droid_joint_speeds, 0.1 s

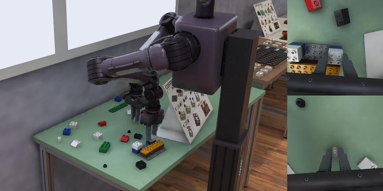R joints 83 32 -124 98 -53 -11 79, 407 -150 22, 0 0 -100, 97 -25 0, 15. L joints 72 12 -115 114 -70 -28 -4, 239 19 47, 0 0 -100, -26 -97 0, 31. Torso joints 798. Base. Camera -377 1435 917, 39 -83 -40, -90 -44 4

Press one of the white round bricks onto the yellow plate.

[0.00, 0.00, 0.00, 0.00, 0.00, 0.00, 0.00, 1.00, 0.00, 0.00, 0.00, 0.00, 0.00, 0.00, 0.00, 0.59, 0.000, 0.000, 0.000, 0.00]
